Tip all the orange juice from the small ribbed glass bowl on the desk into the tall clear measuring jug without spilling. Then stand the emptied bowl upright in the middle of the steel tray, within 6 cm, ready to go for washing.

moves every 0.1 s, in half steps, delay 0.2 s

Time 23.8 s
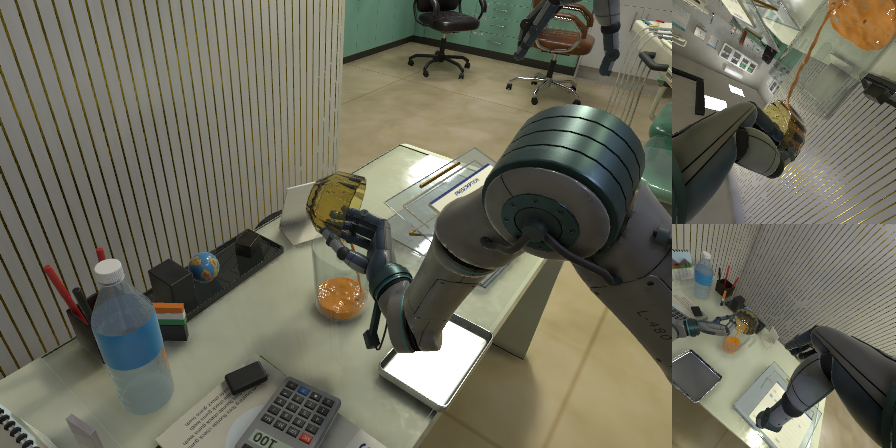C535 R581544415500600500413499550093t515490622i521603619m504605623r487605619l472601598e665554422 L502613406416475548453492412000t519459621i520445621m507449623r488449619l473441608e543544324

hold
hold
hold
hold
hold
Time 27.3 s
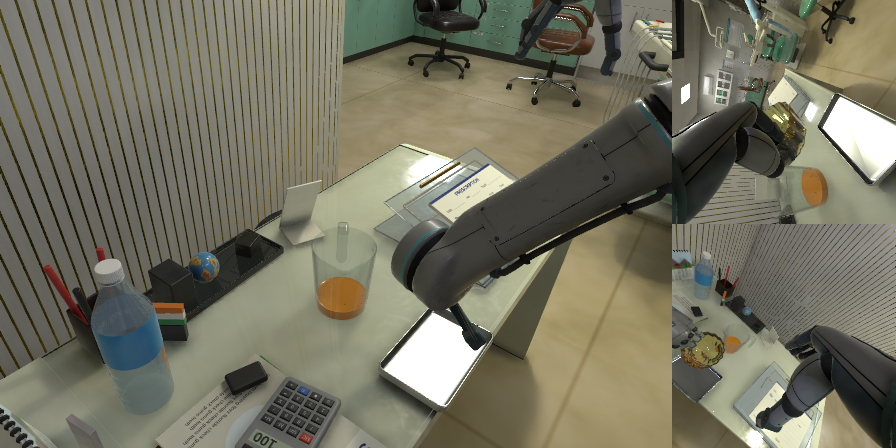C535 R581544415499600500413499550093t515490622i521603619m504605623r487605619l472601598e665554422 L538621377479589541425512434000t520459621i520445621m507450622r488449619l474443607e584521325

L515564490481516473500
L512564491483514474500
L508562493486512476500
L505558496487512479500
L503552499490510485500i500525488r500503499l500501500
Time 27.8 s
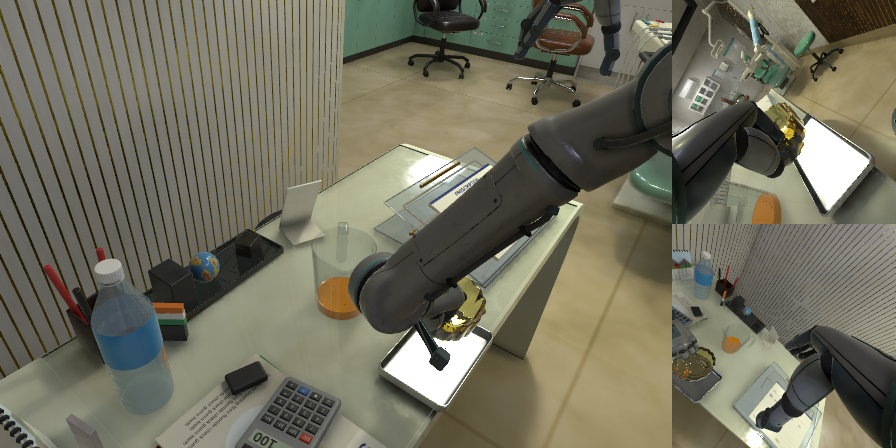C535 R581544415499600500413499550093t515490622i521603619m504605623r487605619l472601598e665554422 L542637374504596527421520442000t520459621i520444621m507450622r488449619l474443607e569528333

L500546500493506489500
L500532500497502494500
L501522498
L501514498
L500508500
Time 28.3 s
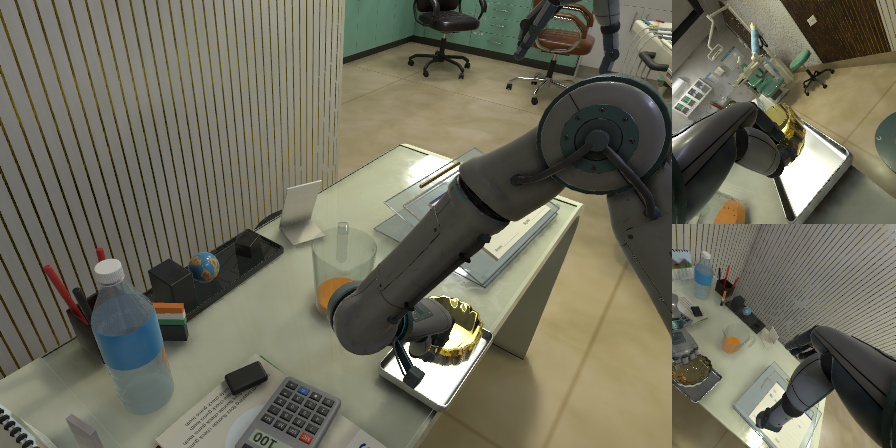C535 R581544415500600500413499550093t515490622i521603619m504605623r487605619l472601598e665554422 L543651373517597519420524445000t520458621i520444621m507450622r488450619l474443607e557540340

hold
hold
Lt501461472
hold
Lt500469482i500519492m498509495r500502499
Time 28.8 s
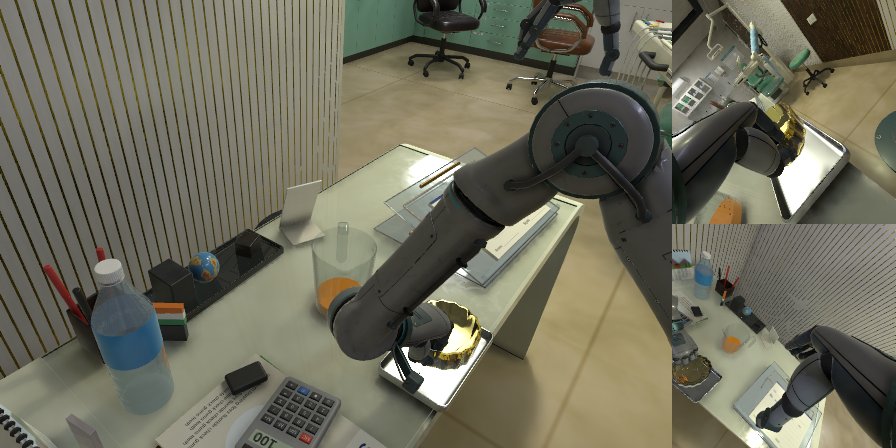C535 R581544415500600500413499550093t515490622i521603619m504605623r487605619l472601598e665554422 L543652374516597519420524445000t520458621i520444621m507450622r488450619l474443607e556541340

L500500500t499488495i500507498m499503498r500501500
Lt500501500i500499500m501499500r500499500l500499500
Lt500503500i500497501m503497500r500496500l500498500
Lt500504499i500496501m502495500r500494500l500496500
L501498498498500499500t497516500i500483501m502478502r500483500l499488501
